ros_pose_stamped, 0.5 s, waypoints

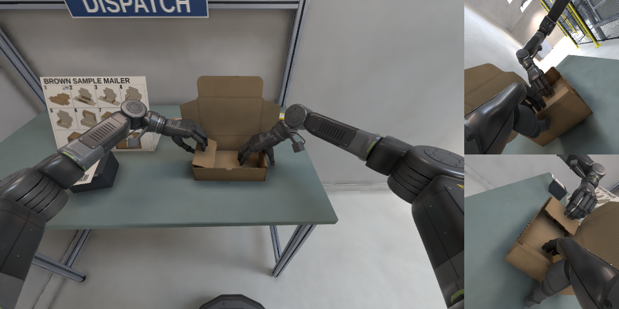R 554 -100 15, 5 2 -100, 3 100 2, 96, tips 15 -12 123, 21 105 124, 4 107 125, -13 106 121, -28 104 102. L 565 113 76, 8 -42 -91, 7 91 -41, 23, tips 16 -28 124, 21 -67 125, 4 -67 125, -12 -62 122, -28 -64 109. Base. Head -1 42. Camera 92 -1 509, 72 -1 -70, -1 -100 0
right_pose: {position: {x: 0.5535, y: -0.0999, z: 0.0150}, orientation: {x: 0.017, y: 1.000, z: 0.012, w: 0.023}}
right_gripper: {position: 0.0960}
right_thumb: {thumb_x: 0.0151, thumb_y: -0.0122, thumb_z: 0.1230}
right_index: {index_x: 0.0211, index_y: 0.1054, index_z: 0.1240}
right_middle: {middle_x: 0.0038, middle_y: 0.1065, middle_z: 0.1251}
right_ring: {ring_x: -0.0129, ring_y: 0.1063, ring_z: 0.1215}
right_little: {little_x: -0.0284, little_y: 0.1044, little_z: 0.1022}
left_pose: {position: {x: 0.5649, y: 0.1128, z: 0.0756}, orientation: {x: 0.027, y: 0.976, z: -0.213, w: 0.047}}
left_gripper: {position: 0.0235}
left_thumb: {thumb_x: 0.0161, thumb_y: -0.0284, thumb_z: 0.1242}
left_index: {index_x: 0.0210, index_y: -0.0666, index_z: 0.1248}
left_middle: {middle_x: 0.0042, middle_y: -0.0671, middle_z: 0.1254}
left_ring: {ring_x: -0.0122, ring_y: -0.0623, ring_z: 0.1216}
left_little: {little_x: -0.0279, little_y: -0.0639, little_z: 0.1091}
base: {forward: 0.0000, left: 0.0000, turn_left: 0.000}
head: {pan: -0.014, tilt: 0.735}

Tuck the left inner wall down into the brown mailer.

right_pose: {position: {x: 0.5517, y: -0.1027, z: 0.0001}, orientation: {x: 0.018, y: 1.000, z: -0.015, w: 0.017}}
right_thumb: {thumb_x: 0.0156, thumb_y: -0.0120, thumb_z: 0.1225}
right_index: {index_x: 0.0211, index_y: 0.1053, index_z: 0.1245}
right_middle: {middle_x: 0.0029, middle_y: 0.1043, middle_z: 0.1274}
right_ring: {ring_x: -0.0128, ring_y: 0.1065, ring_z: 0.1214}
right_little: {little_x: -0.0286, little_y: 0.1046, little_z: 0.1022}
left_pose: {position: {x: 0.5747, y: 0.1117, z: 0.0603}, orientation: {x: 0.035, y: 0.977, z: -0.160, w: 0.136}}
left_gripper: {position: 0.0245}
left_thumb: {thumb_x: 0.0151, thumb_y: -0.0274, thumb_z: 0.1242}
left_index: {index_x: 0.0210, index_y: -0.0657, index_z: 0.1250}
left_middle: {middle_x: 0.0041, middle_y: -0.0666, middle_z: 0.1245}
left_ring: {ring_x: -0.0122, ring_y: -0.0625, ring_z: 0.1216}
left_little: {little_x: -0.0278, little_y: -0.0638, little_z: 0.1091}
base: {forward: 0.0000, left: 0.0002, turn_left: 0.000}
head: {pan: -0.015, tilt: 0.734}
